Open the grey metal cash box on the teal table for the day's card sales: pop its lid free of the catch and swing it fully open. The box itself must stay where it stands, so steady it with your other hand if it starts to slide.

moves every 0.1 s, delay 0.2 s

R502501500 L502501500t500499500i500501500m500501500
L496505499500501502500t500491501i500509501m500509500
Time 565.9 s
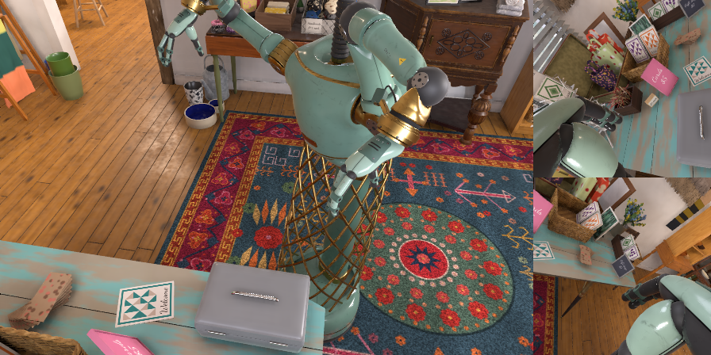C542 R448601478500600500417500444081t513490603i518589604m503590605e476593534 L536607357500600500583500556081t513510603i518411604m503411605e544560419

L486512497500503506500t500489501i500513501m500512500
L476519495500504509500t500486501i500513501m500512500
L467526494500504512500t500488500i500511500m500512500
L463531494499503514500t500496500i500502500m500501500
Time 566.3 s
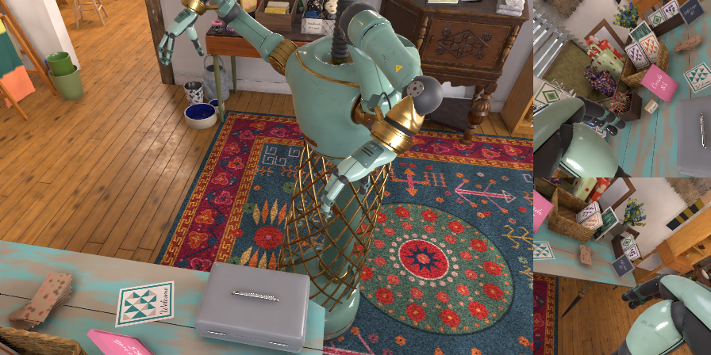C542 R448601478500600500417500444081t513490603i518589604m503590605e476593534 L529612356492600500585506553064t513499605i518424606m504422605e543561417

L464534496498501514500t500486499i500509499m500505499
L466536500497498514500t500498500i500501500m500501500
L469539504495496515500t501487499i500508500m500506500
L473541508494494514500t500503500i500499500m500503500
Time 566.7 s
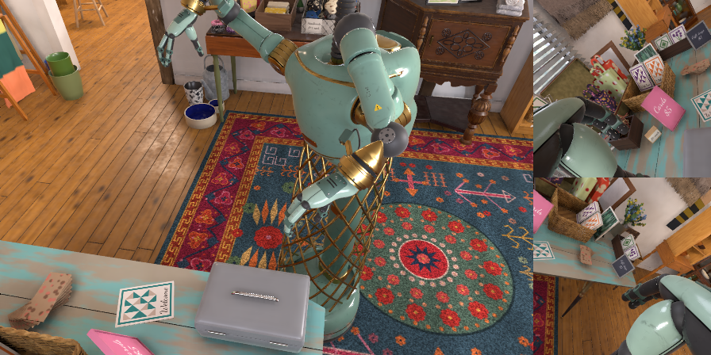C542 R448601478500600500417500444081t513490603i518589604m503590605e476593534 L512626355472596499582524551045t513488604i518432605m504428605e539563411

L478543510493491512500m500502500e479519487
L482545513492490511500e479523484
L487545516491489510500e478529482
L491546519491488508500e476537483
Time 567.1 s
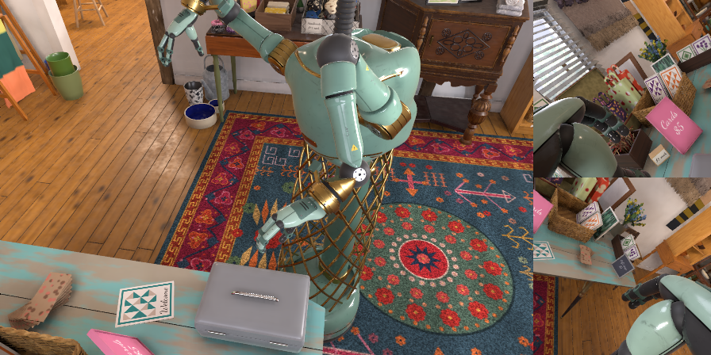C542 R448601478500600500417500444081t513490603i518589604m503590605e476593534 L500644359456588485569545556046t513489604i518431605m504431605e530572404

L495546520491487507500e474547487
L498546522490486506500
L501547524489486505500
L503547526489486504500
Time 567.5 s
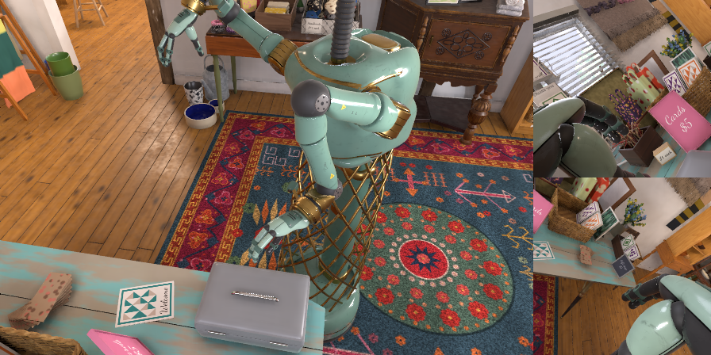C542 R448601478500600500417500444081t513490603i518589604m503590605e476593534 L496663368451579463552560561047t513490604i518431605m504431605e518594399

L506546527490487503500
L508544526491488502500
L508541525492488501500
L508534521494490501500
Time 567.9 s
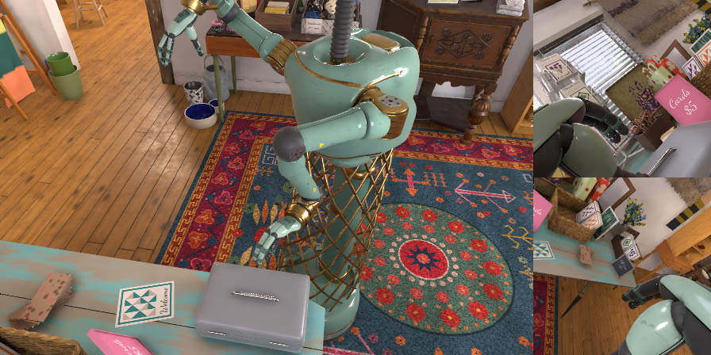C542 R448601478500600500417500444081t513490603i518589604m503590605e476593534 L498683379457569441536573558047t513490604i518431605m504431605e514622405

L507526516495493500500
L505518511497496500500
L503511507499498500500
L502506503500499500500
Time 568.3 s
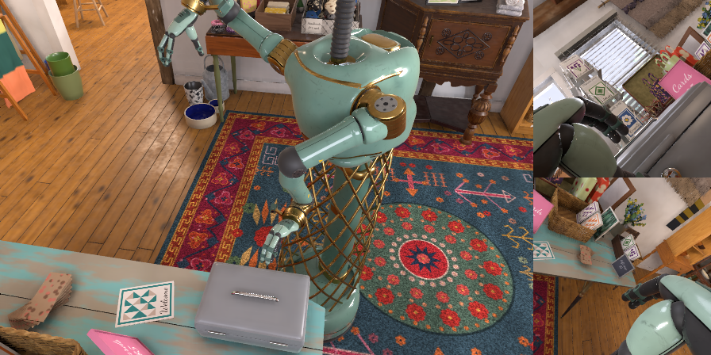C542 R448601478500600500417500444081t513490603i518589604m503590605e476592534 L501694386464563431528578556047t513490604i518431605m504431605e517637412

hold
hold
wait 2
L501502500
L502503499
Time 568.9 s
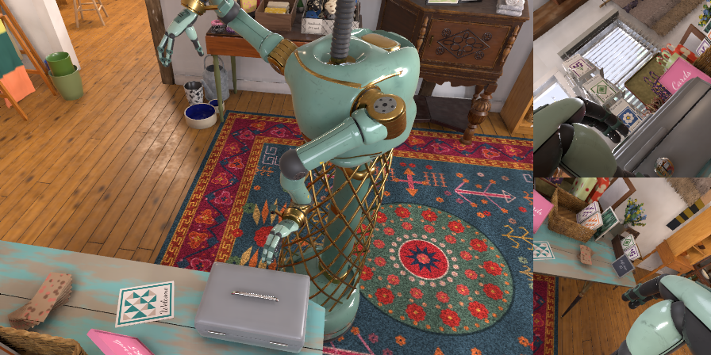C542 R448601478500600500417500444081t513490603i518589604m503590605e476592534 L501695387465563430528578556047t513490604i518431605m504431605e518639412

hold
hold
L501501499
L500501494
L498501487
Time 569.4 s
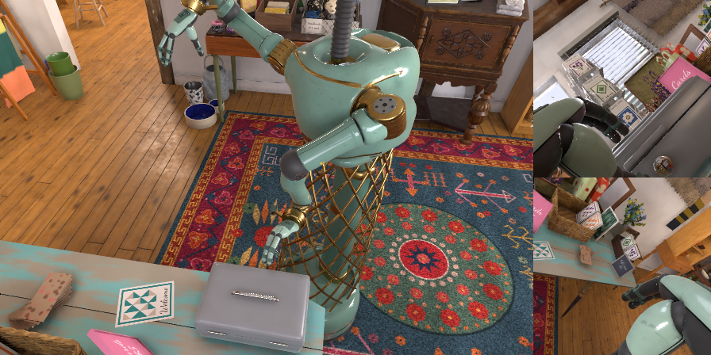C542 R448601478500600500417500444081t513490603i518589604m503590605e476592534 L502696387465563430528578556047t513490604i518431605m504431605e518639412

L498501483
L498502482
L499502485
L500501489
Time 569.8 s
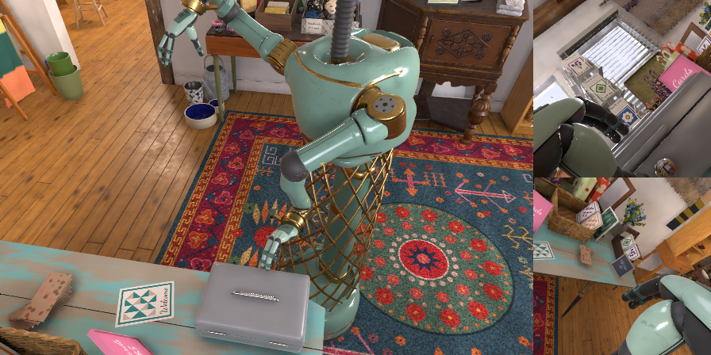C542 R448601478500600500417500444081t513490603i518589604m503590605e476592534 L500696381465563430528578556047t513490604i518431605m504431605e518638409

L500498494
L500496497
L501495498
L501493498
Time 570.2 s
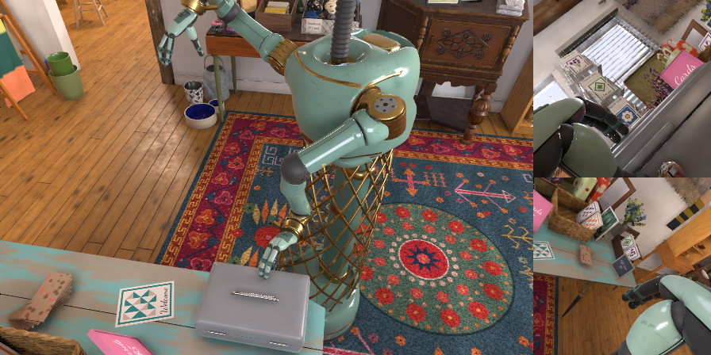C542 R448601478500600500417500444081t513490603i518589604m503590605e476593534 L500695377465563430528578556047t513490604i518431605m504431605e518636407

L501490498
L501487497t500497500
L501483494501500499500t500495500
L500480491
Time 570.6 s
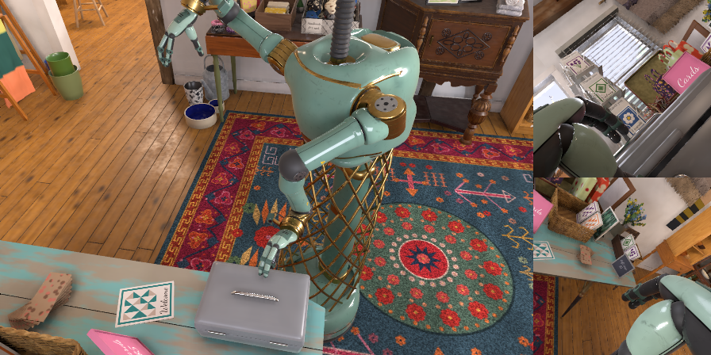C542 R448601478500600500417500444081t513490603i518589604m503590605e476592534 L499691376465563431528578556051t513494604i518431605m504431605e516632406

L499479488501499500500t499494500
L499480487501499500500t499493500
L499483488501500499500t499493500
L499487489502500499500
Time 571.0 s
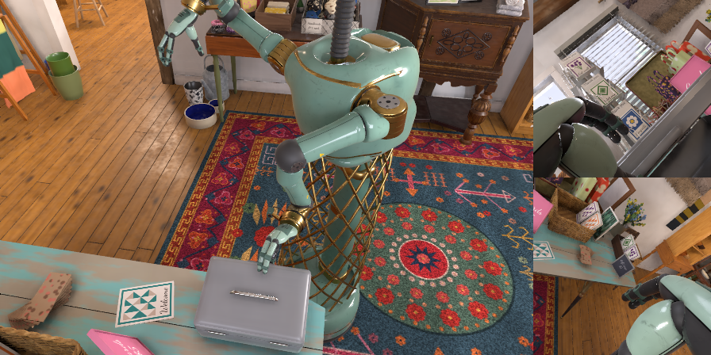C542 R448601478500600500417500444081t513490603i518589604m503590605e476592534 L499682372466565432529576558050t513493604i518431605m504431605e514621403

L499491492t499495500
L500495496
L501498498500500500500
hold
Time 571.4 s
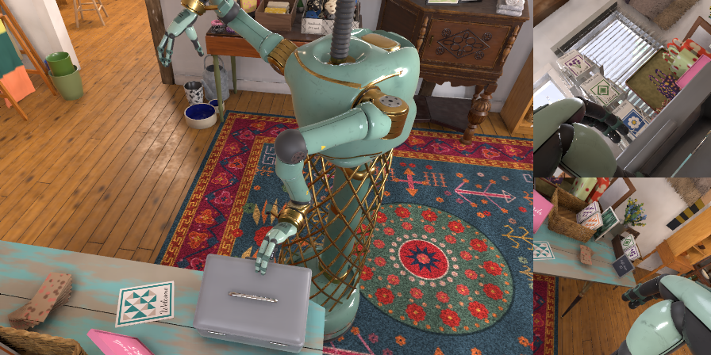C542 R448601478500600500417500444081t513490603i518589604m503590605e476593534 L498677369467566433530575559046t512490605i518431605m504431605e514615401

hold
L502498497502500499500t500499500i500504500m500504500
L501494493503499499500t501500500i500505500m500505500
L499486484504499498500i500505500m500505500
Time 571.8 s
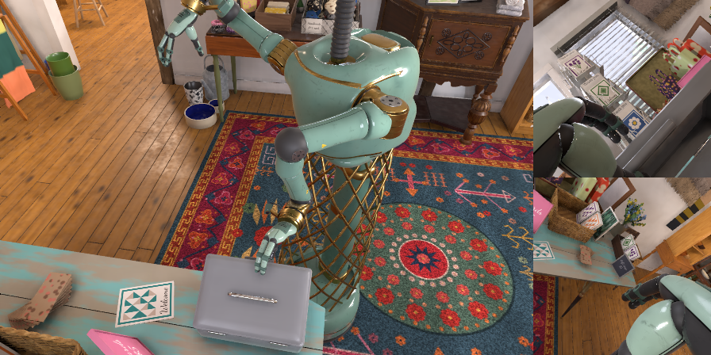C542 R448601478500600500417500444081t513490603i518589604m503590605e476592534 L498676368467567433530574560045t512489605i518431605m504431605e514614400

L497479474506500497500t499500500i500505500m500505500
L496478467507500497500t500495500i500502500m500501500
L495480463507499497500t500485498i500507499m500502499
L494484460506499497500t502474495i500513497m500505498
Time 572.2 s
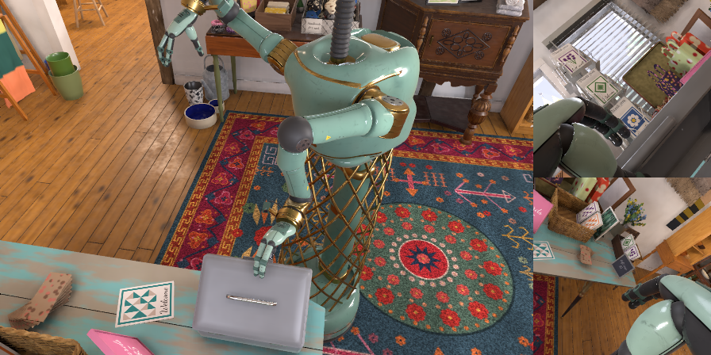C542 R448601478500600500417500444081t513490603i518589604m503590605e476592534 L496669360470573439532568566041t513491605i518438605m504437605e518600395

L494489459506500497500t502471492i499516496m500508498
L494494461507500497500t501484495i499509497m500505499
L495498464507499498500t498516504i500489503m500497502
L496501467506499498500t498524506i501486503
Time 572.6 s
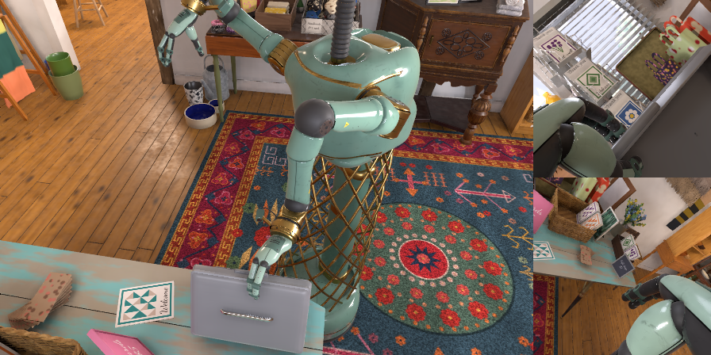C542 R448601478500600500417500444081t513490603i518589604m503590605e476593534 L493663342475581446535559573006t515465600i517450603m504443603e526591388

L496504471505500498500i501487502
L497506476504500498500t500506500i501497500
L498507481504500498500t500498500i500501500
L499507485503500499500i500503500
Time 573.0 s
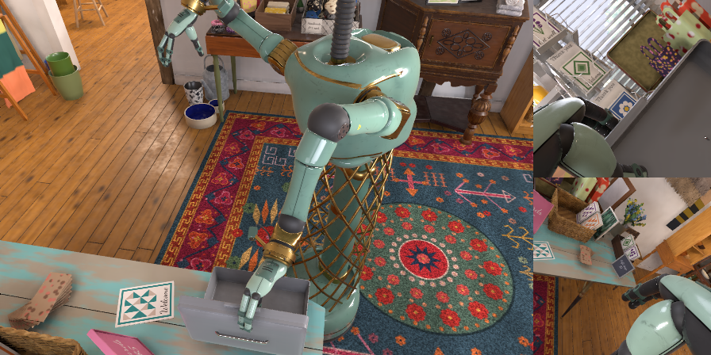C542 R448601478500600500417500444081t513490603i518589604m503590605e476593534 L490664329478586454536551578036t512486605i518436605m504439605e529592383

L499506490502500500500t500498500
L500504494501500500500
L501503497
hold
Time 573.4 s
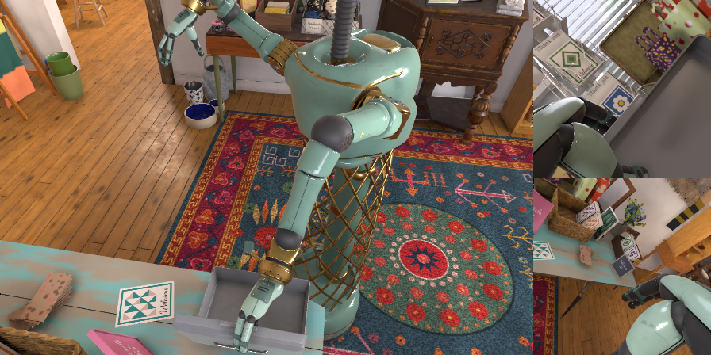C542 R448601478500600500417500444081t513490603i518589604m503590605e476593534 L489666322480588458537547580032t513483605i518439605m504439605e530595381

hold
hold
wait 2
L502501501
hold
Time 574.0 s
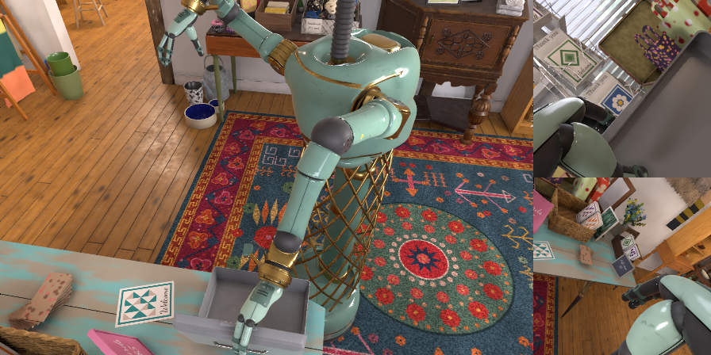C542 R448601478500600500417500444081t513490603i518589604m503590605e476593534 L489667322480588458537547580031t513483605i518439605m504439605e530596381

hold
hold
L503498502t500508500i500492500m500492500
L504493504t500515500i500485500m500484500
L505485507t500514500i500486500
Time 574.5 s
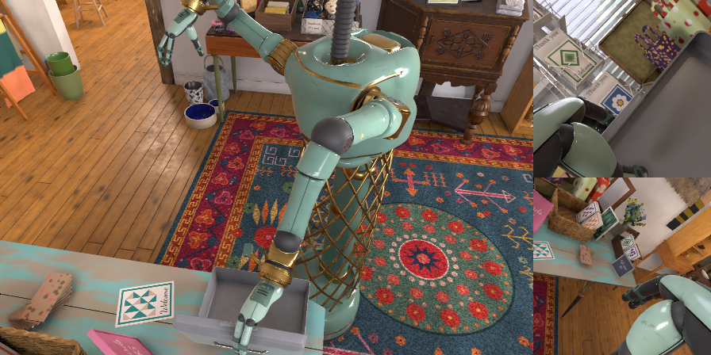C542 R448601478500600500417500444081t513490603i518589604m503590605e476593534 L489667322480588458537547580032t513483605i518439605m504439605e530595381

L507477512
L509472519
L510469525
L511471530
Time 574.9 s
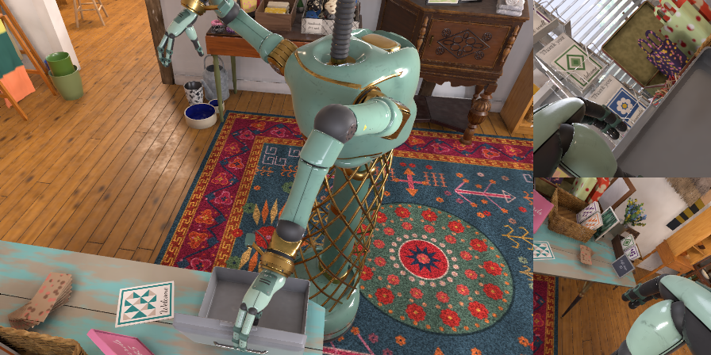C542 R448601478500600500417500444081t513490603i518589604m503590605e476593534 L491658327480588458537547580061t513497605i518424606m504424605e532585385

L511477532
L509484527
L506490520
L504496512
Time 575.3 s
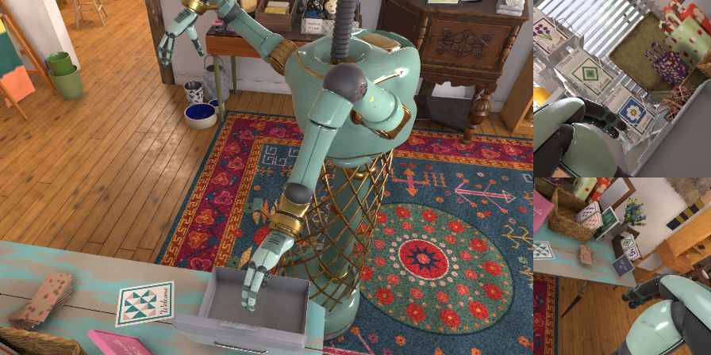C542 R448601478500600500417500444081t513490603i518589604m503590605e476593534 L495646340480588457537547580062t513498605i518424606m504423605e535572395

L503499506
hold
hold
hold
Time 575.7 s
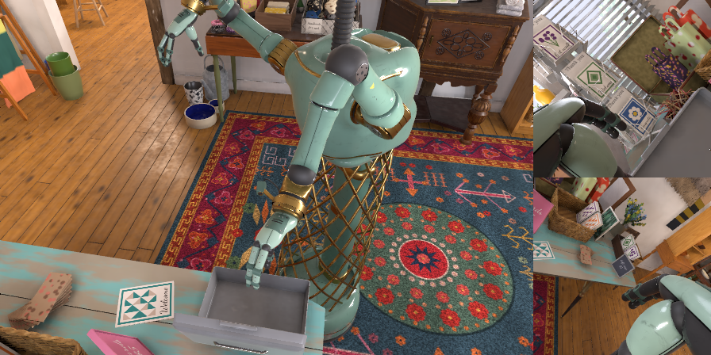C542 R448601478500600500417500444081t513490603i518589604m503590605e476593534 L496644344480588458537547580062t513498605i518424606m504423605e536570398

hold
hold
hold
hold
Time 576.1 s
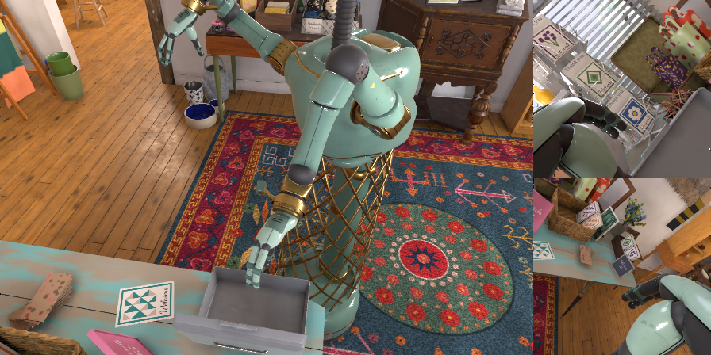C542 R448601478500600500417500444081t513490603i518589604m503590605e476593534 L496644344480588458537547580062t513498605i518424606m504423605e536570398

hold
hold
hold
hold
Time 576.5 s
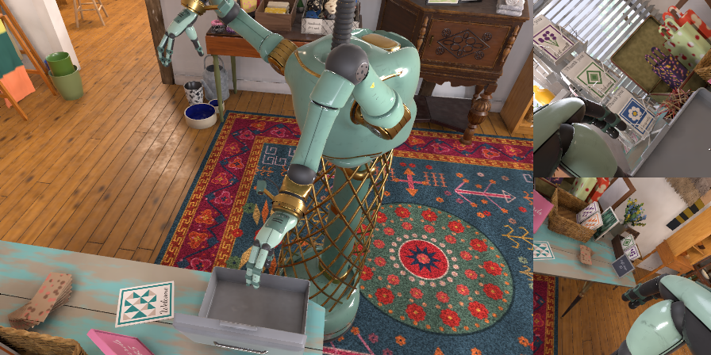C542 R448601478500600500417500444081t513490603i518589604m503590605e476593534 L496644344480588458537547580062t513498605i518424606m504423605e536570398

hold
hold
hold
hold
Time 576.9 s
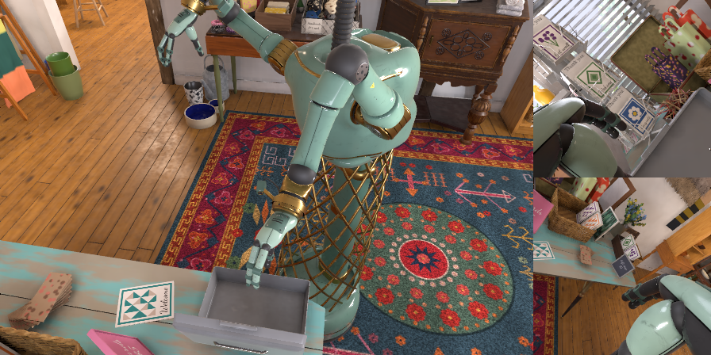C542 R448601478500600500417500444081t513490603i518589604m503590605e476593534 L496644344480588458537547580062t513498605i518424606m504423605e536570398

done
